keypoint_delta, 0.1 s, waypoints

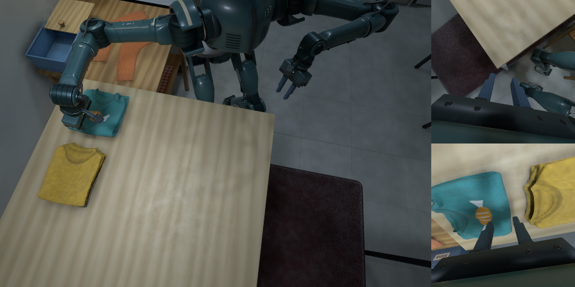R -460 789 358, -23 97 4, -18 0 -98, 41. L 301 779 495, -22 92 -33, -52 17 84, 34. Base. Camera 884, 4 94 33, 100 -4 0

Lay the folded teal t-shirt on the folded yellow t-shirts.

R495521495500500500500500500 L499500500502500500502500500 B500500500
